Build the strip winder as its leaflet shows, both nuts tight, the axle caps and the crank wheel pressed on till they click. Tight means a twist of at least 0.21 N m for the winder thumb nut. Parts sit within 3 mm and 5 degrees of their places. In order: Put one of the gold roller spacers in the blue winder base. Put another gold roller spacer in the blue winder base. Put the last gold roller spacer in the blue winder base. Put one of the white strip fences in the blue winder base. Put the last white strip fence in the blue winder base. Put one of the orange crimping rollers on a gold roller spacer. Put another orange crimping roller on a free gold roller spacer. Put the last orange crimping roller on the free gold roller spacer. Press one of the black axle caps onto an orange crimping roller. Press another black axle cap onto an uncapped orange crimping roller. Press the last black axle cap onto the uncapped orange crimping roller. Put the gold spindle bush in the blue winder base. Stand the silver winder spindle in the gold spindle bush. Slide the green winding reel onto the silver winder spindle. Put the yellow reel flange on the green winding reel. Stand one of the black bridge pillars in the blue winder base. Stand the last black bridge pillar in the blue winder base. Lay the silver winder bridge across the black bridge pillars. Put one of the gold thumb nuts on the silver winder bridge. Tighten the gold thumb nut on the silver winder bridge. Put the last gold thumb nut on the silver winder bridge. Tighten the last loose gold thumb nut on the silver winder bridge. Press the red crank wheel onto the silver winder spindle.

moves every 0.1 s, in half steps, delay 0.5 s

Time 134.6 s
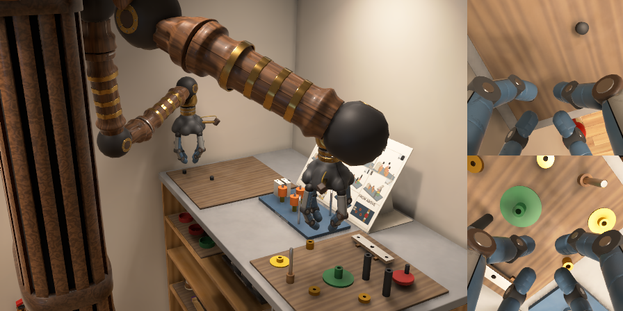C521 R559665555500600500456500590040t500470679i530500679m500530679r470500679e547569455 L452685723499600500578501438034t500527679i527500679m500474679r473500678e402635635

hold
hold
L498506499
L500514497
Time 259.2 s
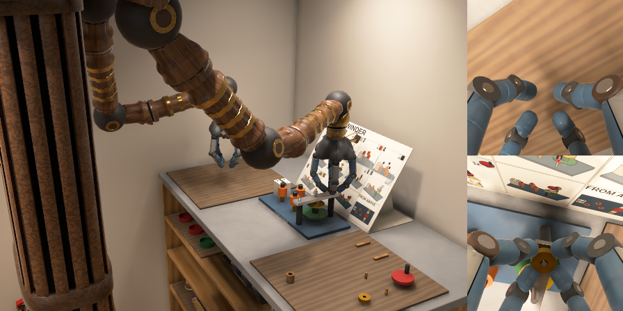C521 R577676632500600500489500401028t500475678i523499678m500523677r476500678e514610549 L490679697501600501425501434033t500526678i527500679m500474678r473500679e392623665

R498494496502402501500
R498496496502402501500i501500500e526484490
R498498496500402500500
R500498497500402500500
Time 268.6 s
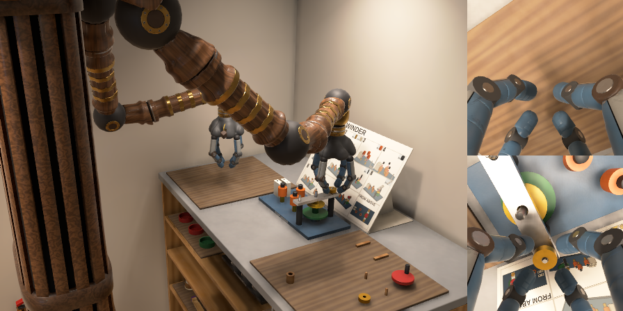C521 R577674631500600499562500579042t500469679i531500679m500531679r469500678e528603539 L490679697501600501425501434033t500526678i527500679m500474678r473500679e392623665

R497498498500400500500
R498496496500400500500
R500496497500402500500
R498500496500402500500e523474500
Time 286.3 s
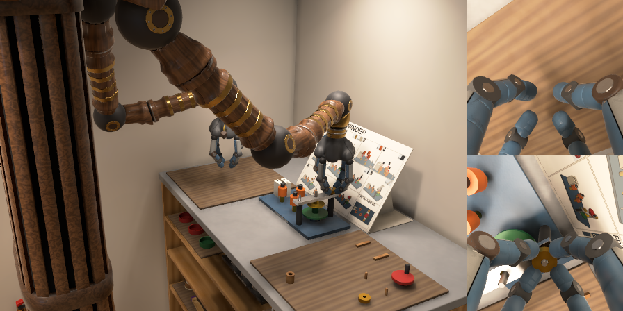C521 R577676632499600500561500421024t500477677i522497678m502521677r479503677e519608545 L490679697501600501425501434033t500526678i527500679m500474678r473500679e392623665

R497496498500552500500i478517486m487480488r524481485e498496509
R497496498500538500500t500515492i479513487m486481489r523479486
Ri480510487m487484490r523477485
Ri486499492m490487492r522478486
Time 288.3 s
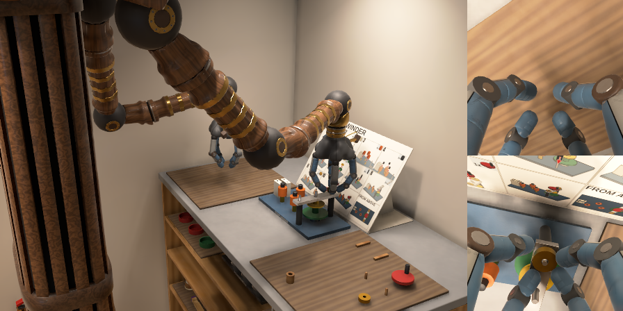C521 R577676632500600500489500401038t500469679i524509675m499526677r472504678e515609547 L490679697501600501425501434033t500526678i527500679m500474678r473500679e392623665

R500502497500448500500e518488497
R498502496500450500500t500501500r501499500
R498504496500464500500t500506500i494500500m499494500r506499500
R498504496t500509500i492500500m499492500r508500500
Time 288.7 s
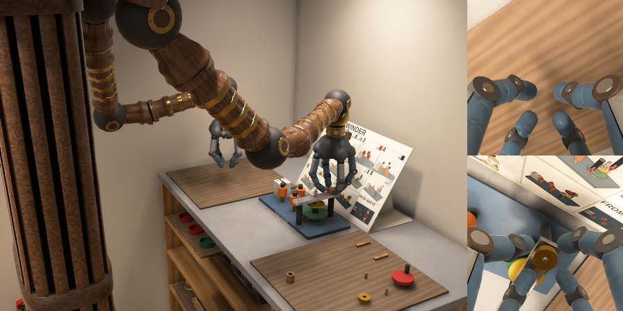C521 R577675632500600500522500403043t500469679i532500679m501532679r469501679e517609546 L490679697501600501425501434033t500526678i527500679m500474678r473500679e392623665

Rt500507497i488500495m500488495r511500495
Rt500501500i498500500m500498500r502500500
Rt500499500m500499500r501500500
Rt500508498i490500496m500491497r509500497
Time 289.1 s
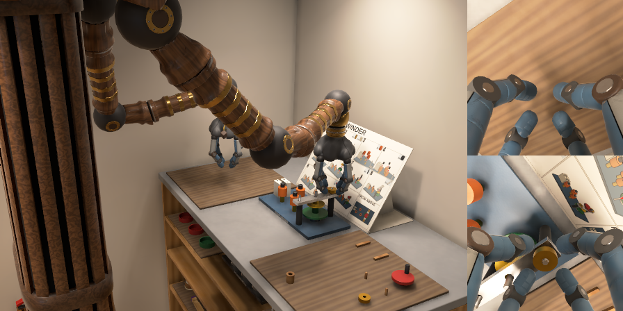C521 R576675632500600500559500419043t500469679i531500679m501531679r469500679e519608544 L490679697501600501425501434033t500526678i527500679m500474678r473500679e392623665

R500500497500510500500t500514493i480500489m500481490r519500490
R500500497500526500500t500517491i475500485m500477486r523500486
R500498497500536500500t500515491i477500487
R500498497500538500500t500516490i475502485m498476485r523498485
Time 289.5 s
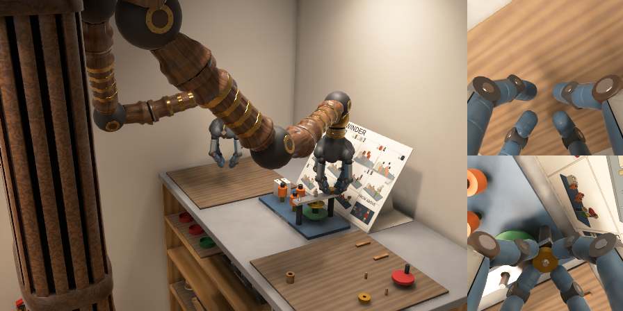C521 R576676632500600500564500423029t500475678i524500678m500523678r477500677e519608544 L490679697501600501425501434033t500526678i527500679m500474678r473500679e392623665

R500498497501536498500t500518489i472504483m496474483r525496484
R500498497501536498500t500521487i469505480m494471481r528495482
R501496496500528500500t500522486i468507478m493469479r529493480
Ri469509479r530491480
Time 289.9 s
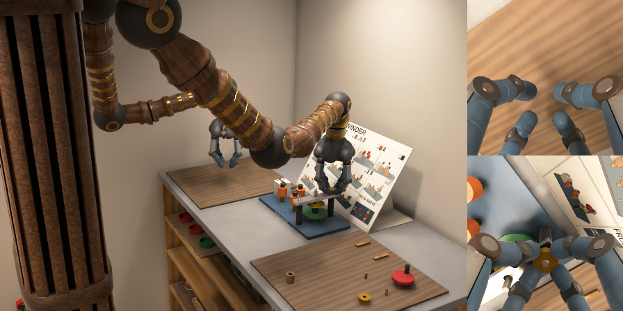C521 R576676632499600500553500415023t500478677i523498677m502521677r480502677e519608545 L490679697501600501425501434033t500526678i527500679m500474678r473500679e392623665

Rr530489480
R498496496i469511479m492470479r530488479
hold
Rt500523486i469512479m491469479r531487479
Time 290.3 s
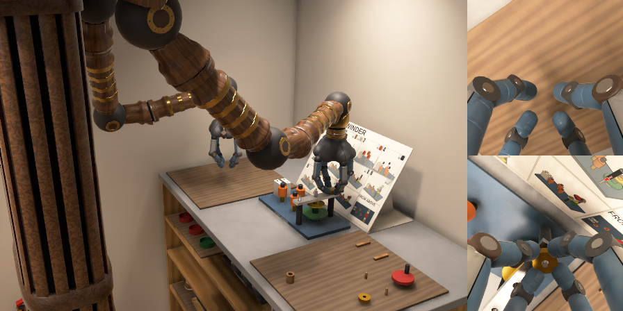C521 R577676632499600500529500404023t500478677i521495677m504521676r480506676e517609545 L490679697501600501425501434033t500526678i527500679m500474678r473500679e392623665

R498496496500506500500
R498496499500520500500i469503479r531486478
R498496499500534500500
R498496499500538500500m495471480r531485478
R500496497500534500500
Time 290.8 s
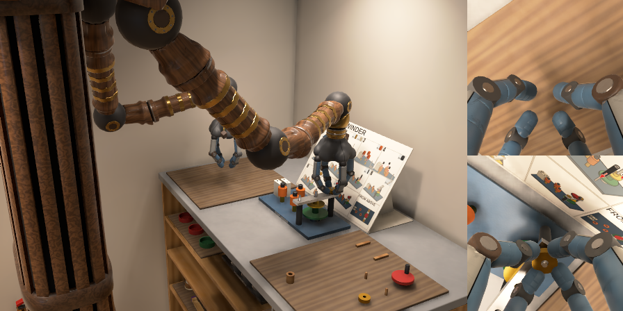C521 R577676632499600500527500404023t500478677i521499677m503520676r480505676e517609546 L490679697501600501425501434033t500526678i527500679m500474678r473500679e392623665

R500498497500520500500i469505479r530489479
Rm492472481
hold
hold
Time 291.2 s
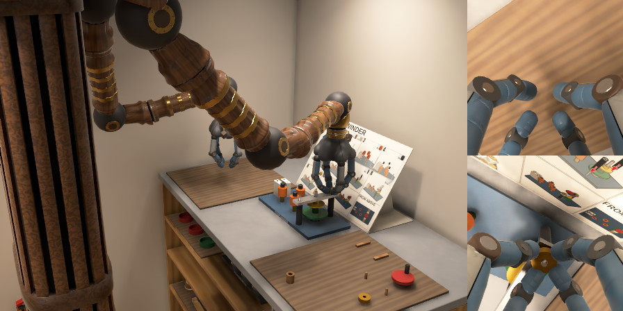C521 R577676632499600500515500401022t500478678i521501677m500519676r480505676e516609546 L490679697501600501425501434033t500526678i527500679m500474678r473500679e392623665

R500496497t500516491i479504488m496481489r521496488
Rt500504498i495501498m499495498r505498498
Rt500499500i501500500m500501500r499500500
R500496497t500499500i501500500
Rt500498499i501500499m499501499r499499499
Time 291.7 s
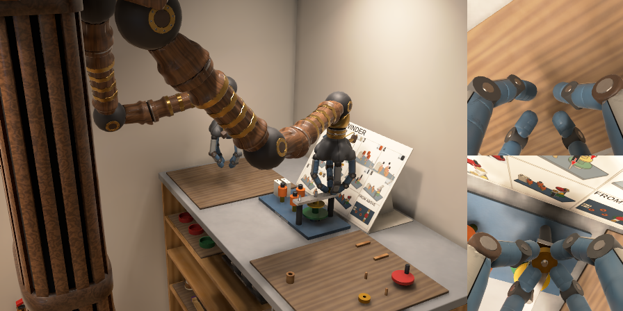C521 R577676632499600500501500400022t500478677i522500677m502520676r480501676e515609547 L490679697501600501425501434033t500526678i527500679m500474678r473500679e392623665

R500496497t500498499i502501499m499502499r499499499
R500484497t500495500i505501500m499505500r495499500e510492500
R500476497501494498500t500495501i506500501m499507501r493498501e511492499
R498482496501460498500i505500502m499506502e515490497
R497492498500422500500t500498501m499504502r496499501
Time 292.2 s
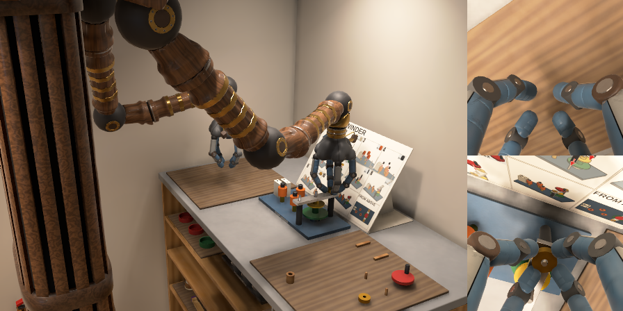C521 R577676632499600500500500400027t500476678i524500678m502522677r477502677e516609547 L490679697501600501425501434033t500526678i527500679m500474678r473500679e392623665

R500498497500402500500i502500501r498500501
R500500497500398500500m500502501
R498500496500396500500
R498496496500396500500m500501500e529484490
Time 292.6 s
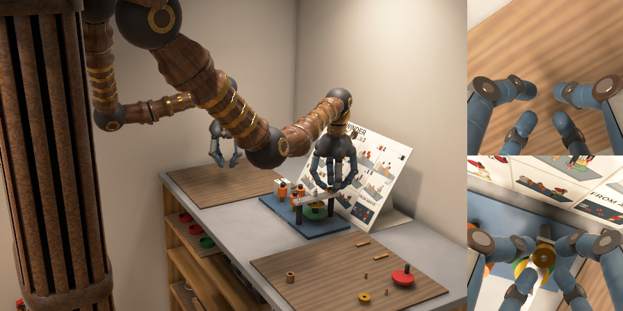C521 R577673632500600501501501400036t500471678i528501677m501526677r473501677e516609546 L490679697501600501425501434033t500526678i527500679m500474678r473500679e392623665

R498490493499422502500
R499482492500460503500t500499500i501500500
R499476476502478501500t500498500i502500500m500502500r499500500
R500472449500476500500
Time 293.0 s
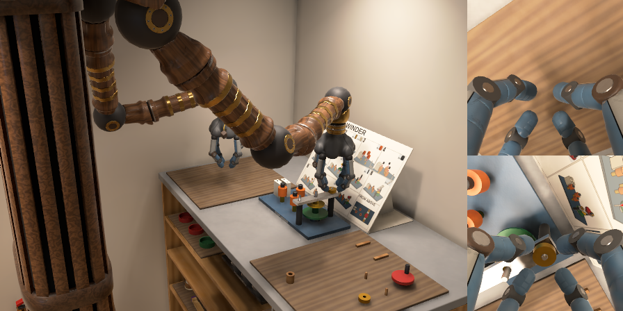C521 R577673632500600500571500430042t500469679i531500679m500530679r469500679e520607544 L490679697501600501425501434033t500526678i527500679m500474678r473500679e392623665

R500482420500470500500
R499494405500468500500r499500500
R500506398499470502500
R501514396499470502500
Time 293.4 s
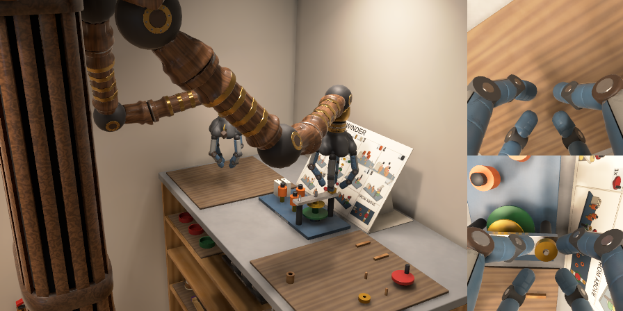C521 R577670630500600500596500472043t500469679i531500679m500531679r469500679e524606541 L490679697501600501425501434033t500526678i527500679m500474678r473500679e392623665

R500518398499468502500e480526433
R500518398499468502500
R501518396497468500500
R498518396497468500500
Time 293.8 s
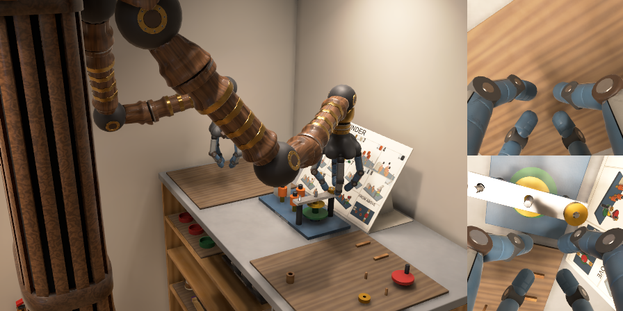C521 R577667613501600500600499495046t500467679i533500679m500533679r468500679e521613528 L490679697501600501425501434033t500526678i527500679m500474678r473500679e392623665

R498518396499468502500
R501518396499470502500
R501518396497470500500e465518454
R500516395497468500500
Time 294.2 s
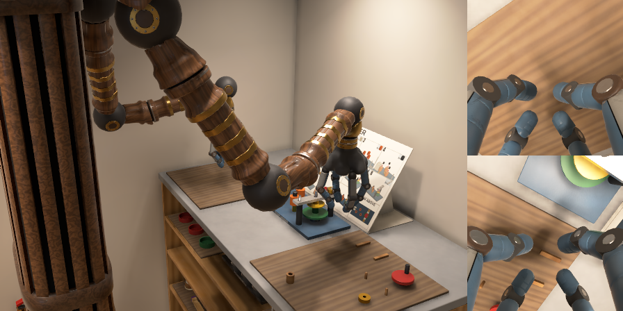C521 R577671591500600501598500519046t500467679i533500679m500533679r467500679e514620512 L490679697501600501425501434033t500526678i527500679m500474678r473500679e392623665

R500518395497468500500
R499518399497468500500
R499518399497470500500
R500518398497470500500
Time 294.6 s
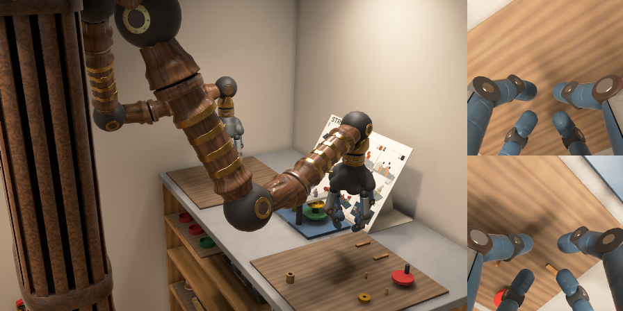C521 R578675569500600501591500542046t500467679i533500679m500533679r467500679e504626501 L490679697501600501425501434033t500526678i527500679m500474678r473500679e392623665

R501518399497468500500e470506476
R502522402497468500500
R502526414499468502500
R498530435499468502500
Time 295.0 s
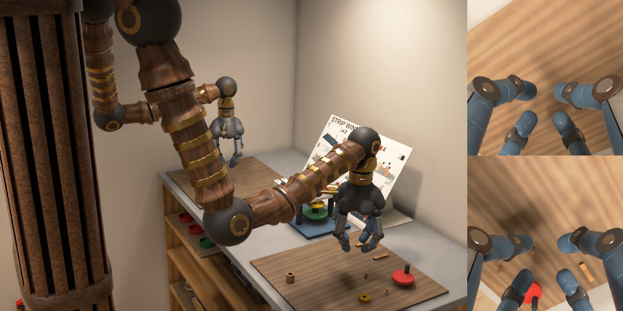C521 R578679547500600500577500564046t500467679i533500679m500533679r467500679e493631493 L490679697501600501425501434033t500526678i527500679m500474678r473500679e392623665

R498528458497472500500
R499522479498478499500
R499512492498486499500
R498504496
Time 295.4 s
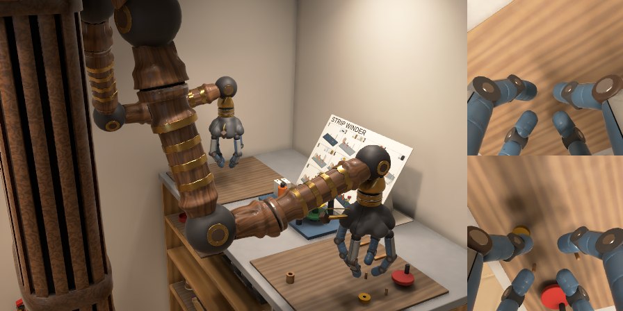C521 R579683526500600500559500581046t500467679i533500679m500533679r467500679e484633489 L490679697501600501425501434033t500526678i527500679m500474678r473500679e392623665

hold
hold
hold
hold
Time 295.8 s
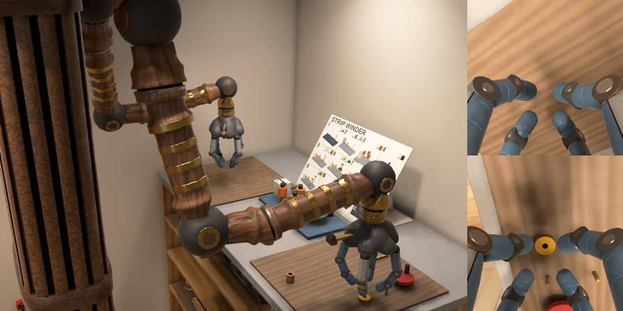C521 R579689519500600500542500591046t500467679i533500679m500533679r467500679e480634488 L490679697501600501425501434033t500526678i527500679m500474678r473500679e392623665

R497500500
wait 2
R498500499
R498506499
R498514499
R497524500
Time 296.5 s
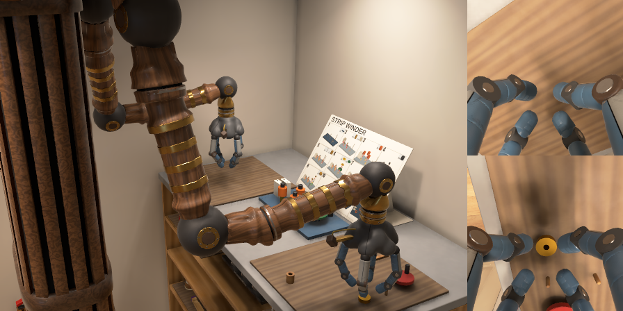C521 R579689518500600499541500591046t500467679i533500679m500533679r467500679e480634489 L490679697501600501425501434033t500526678i527500679m500474678r473500679e392623665

R497532500
R498532499
R498524496t500503500i497500500m500498500r503500500
R497516498t500508500i492500500m500492500r508500500
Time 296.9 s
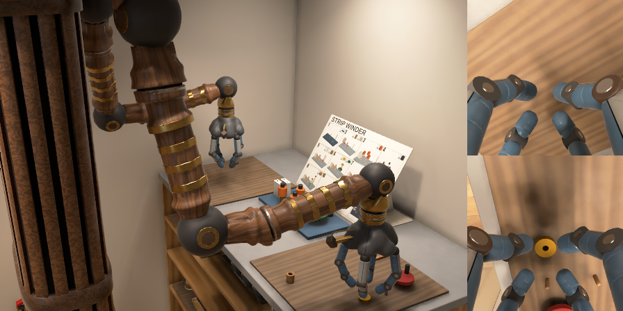C521 R579690519500600499541501591046t500467679i533500679m500533679r467500679e480634489 L490679697501600501425501434033t500526678i527500679m500474678r473500679e392623665

R498508499t500502499i497500499m500497499r503500499
Rt500510495i484500493m500484493r516500493
Rt500504500i496500500m500497500r504500500
R498500499t500501502r501500502
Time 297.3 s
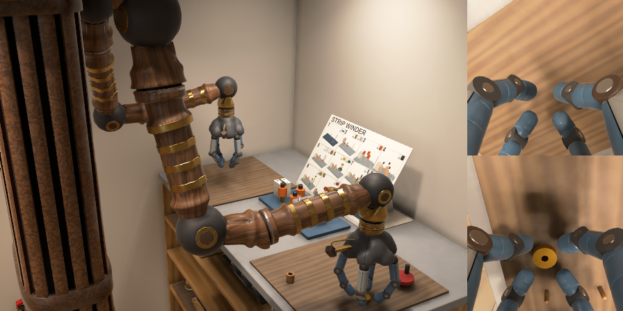C521 R579697519500600499541501591046t500467679i533500679m500533679r467500679e479634490 L490679697501600501425501434033t500526678i527500679m500474678r473500679e392623665

Rt500499500i498500499m500499499r502500499
Rt500510493i483500489m500483490r517500489
R498496499t500519488i471500481m500472482r529500481
R498486499t500519488i471500480m499472482r529501480
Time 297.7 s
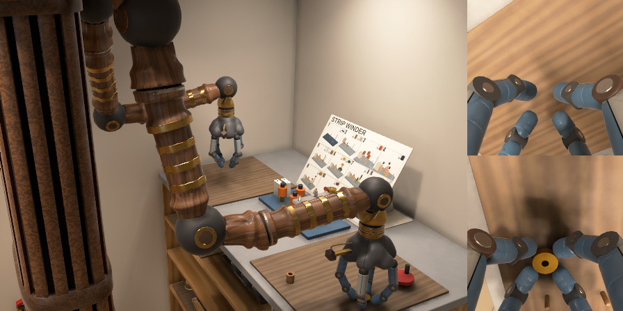C521 R579699519500600499541501591028t500476676i523500676m500523676r477500676e478634490 L490679697501600501425501434033t500526678i527500679m500474678r473500679e392623665

R496474502500496500500i471501481m499473482r529500481e511496486
R492460519500482500500t500518489i470501480m498473482
R486452537500470500500
R481454559502464501500i470502480
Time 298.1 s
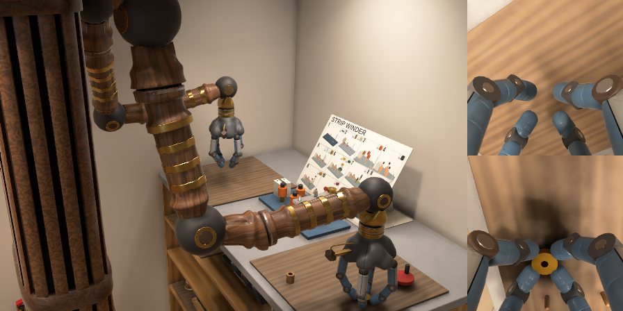C521 R579699519500600499541500591025t500477676i522500676m501521675r478500676e478634490 L490679697501600501425501434033t500526678i527500679m500474678r473500679e392623665

R477460577502462501500
R475468582500462500500
R473476586500464500500
R473478586500464500500
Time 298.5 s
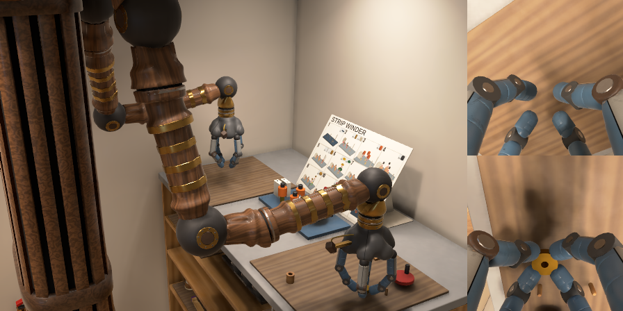C521 R578692522501600499533500594023t500478675i521499676m501520675r479500675e479634489 L490679697501600501425501434033t500526678i527500679m500474678r473500679e392623665

R471478587502464501500e545486495
R471478587502464501500
R473478586502462501500
R473478586502462501500
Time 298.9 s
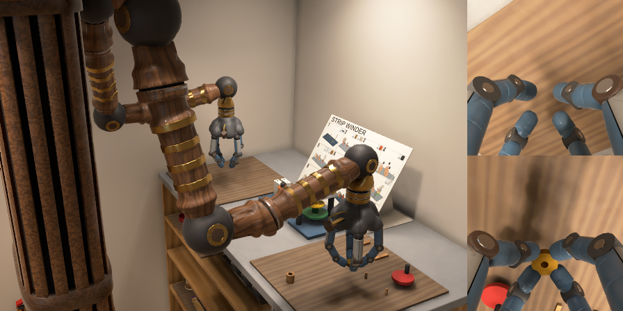C521 R573684539501600499505501600023t500478675i521499676m501520675r479500675e482633489 L490679697501600501425501434033t500526678i527500679m500474678r473500679e392623665

R473478586503464500500i470503480r529498481
R473478586503464500500
R473478586503464500500
R473478586503464500500
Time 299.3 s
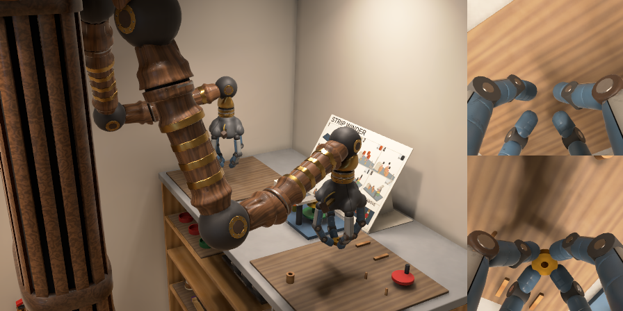C521 R567680559500600499477501597023t500478675i521499676m501520675r479500675e491631489 L490679697501600501425501434033t500526678i527500679m500474678r473500679e392623665

R473480586502464501500
R474478587502462501500
R474478587504462501500e558464549
R474480584504464501500e553464550
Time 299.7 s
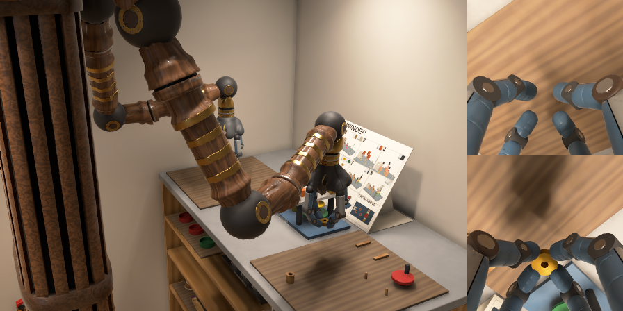C521 R562675578501600499451502587023t500478675i521500676m501520675r479499675e502627493 L490679697501600501425501434033t500526678i527500679m500474678r473500679e392623665

R473482578503464500500
R478488567503464500500
R484494552503464500500
R492502529502468501500
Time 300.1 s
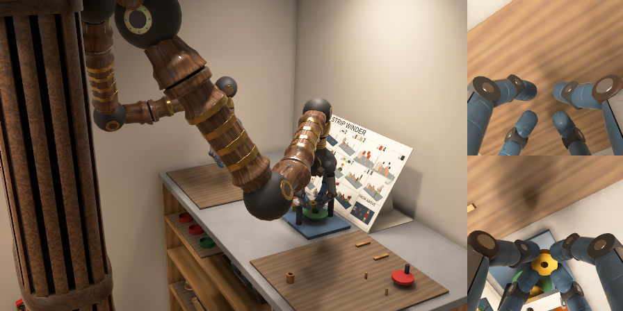C521 R556671598500600499428501570023t500478675i521500676m501520675r479499675e515621503 L490679697501600501425501434033t500526678i527500679m500474678r473500679e392623665

R496506515502476501500
R499504504503488500500
R500500497503496500500
hold
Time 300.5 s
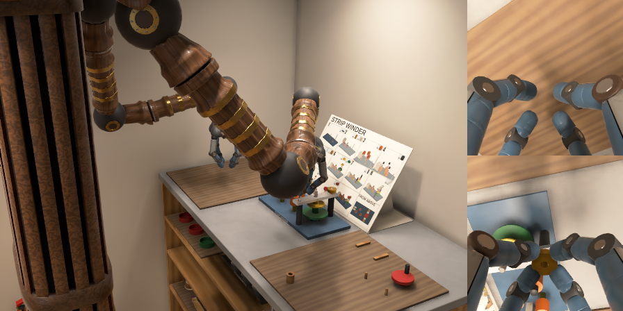C521 R551668615501600499412501547023t500478675i521500676m501520675r479499675e524613514 L490679697501600501425501434033t500526678i527500679m500474678r473500679e392623665

hold
R498504496
R498512496
R498516496
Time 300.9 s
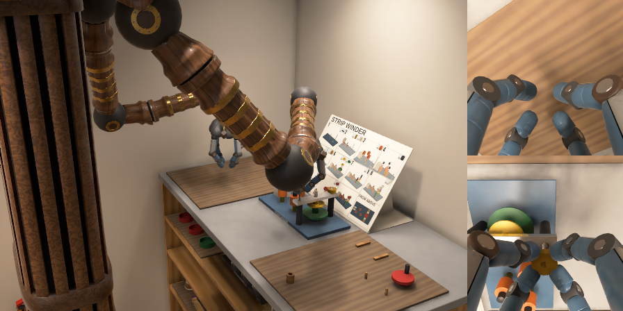C521 R550669619501600500406501533023t500478675i521500676m501520675r479499675e527610517 L490679697501600501425501434033t500526678i527500679m500474678r473500679e392623665

R498514496
R500516497
R500518497
R497514498
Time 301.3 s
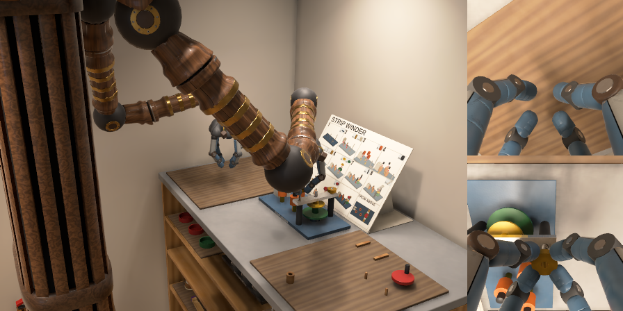C521 R550670619500600500406500533023t500478675i521500676m501520675r479499675e527611517 L490679697501600501425501434033t500526678i527500679m500474678r473500679e392623665

R497508498
R498504496
R498502496
hold
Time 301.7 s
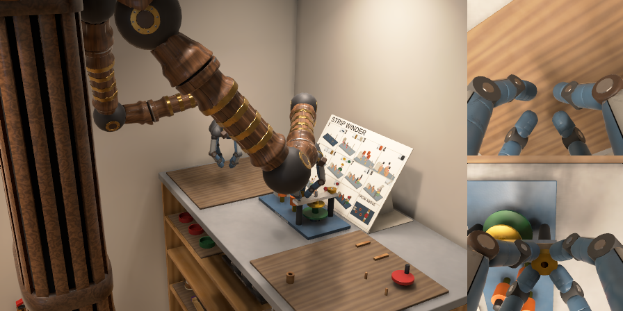C521 R550674619500600500406500533023t500478675i521500676m501520675r479499675e526612517 L490679697501600501425501434033t500526678i527500679m500474678r473500679e392623665

hold
R500502497
R500502497500508500500
R500502497500546500500
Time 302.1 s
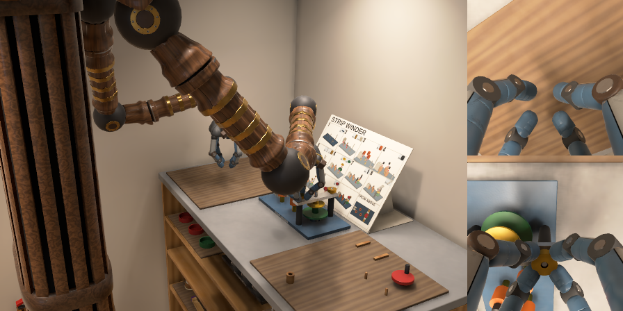C521 R550676619501600500406501533023t500478675i521500675m500521675r479499676e525612517 L490679697501600501425501434033t500526678i527500679m500474678r473500679e392623665

R500502497500588500500
R500502497500608500500
R500502497500610500500e462522518
R500502497500608500500
R498502496500606500500i471502480m498472481
R498502496500606500500
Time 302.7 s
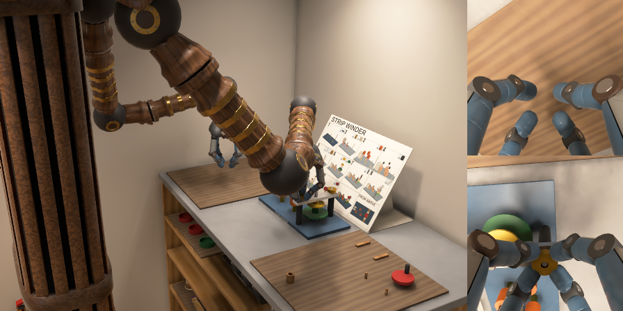C521 R550676619501600500408501539023t500478675i521500675m501521675r479500676e523614517 L490679697501600501425501434033t500526678i527500679m500474678r473500679e392623665

R498502496500606500500
R498502496500604500500e475510516
R498502496500604500500
R498502496500606500500
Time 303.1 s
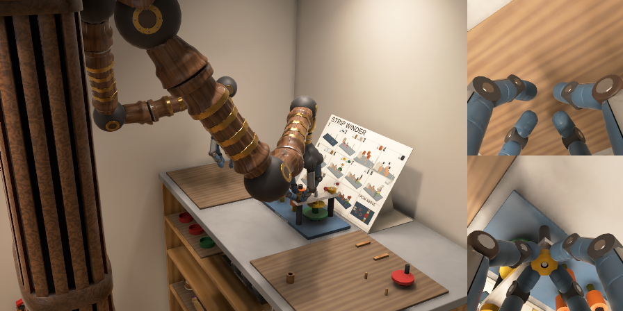C521 R550676618500600500473500596023t500478675i521500675m501521675r479500676e515619521 L490679697501600501425501434033t500526678i527500679m500474678r473500679e392623665

R498502496500606500500
R498502496498604499500
R498502496498602499500
R497502498500600500500e487504510
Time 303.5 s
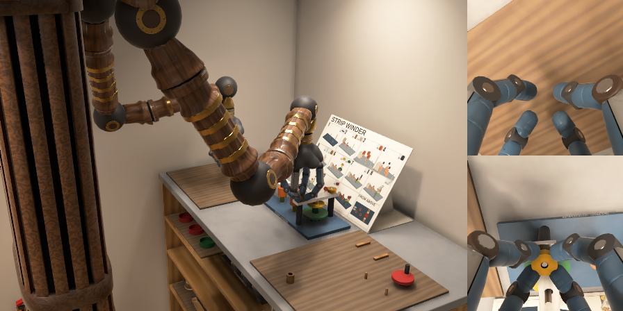C521 R549676618500600500550500587023t500478675i521500675m500521675r479499676e507623524 L490679697501600501425501434033t500526678i527500679m500474678r473500679e392623665

R497500498501600498500
R498500496501600498500
R497500498500600500500
R497502498500600500500
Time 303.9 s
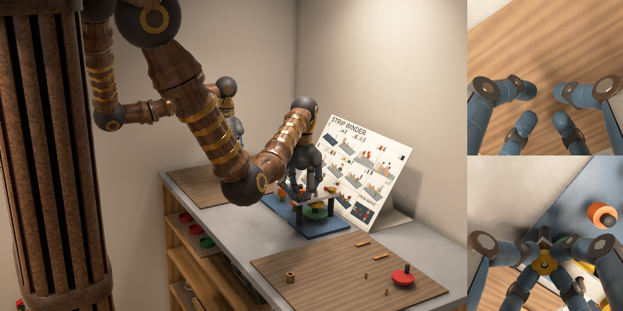C521 R549676618499600499597501526023t500478675i521500675m500521675r479499676e501625528 L490679697501600501425501434033t500526678i527500679m500474678r473500679e392623665

R497502498500600500500
R497500498500600500500
R497502498500598500500
R497502498500598500500e494500508
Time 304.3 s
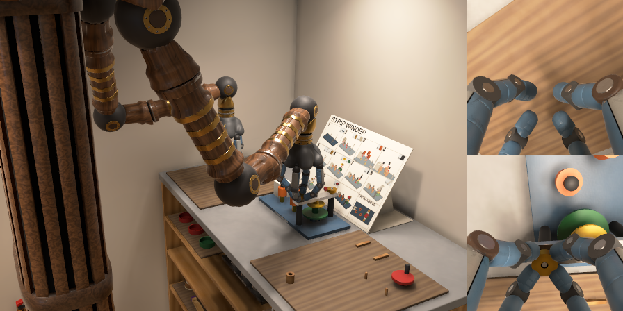C521 R549676618500600500592500461023t500478675i521500675m500521675r479499676e497626530 L490679697501600501425501434033t500526678i527500679m500474678r473500679e392623665

R497500498498572499500t500517490i471501481m499472481r529500481
R498500499498532499500
hold
hold
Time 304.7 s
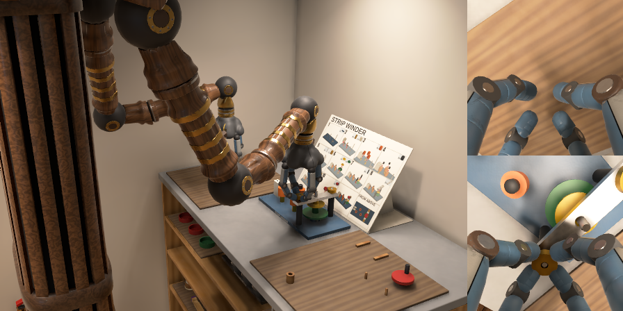C521 R549676619499600500530501405023t500478675i521501675m500521675r479499676e494627532 L490679697501600501425501434033t500526678i527500679m500474678r473500679e392623665

Rt500512493i479501487m499479487r521500487
Rt500504498i493500497m500494497r507500497
Rt500499500i501500500m500501500r499500500
Rt500499500i501500500m500501500r499500500
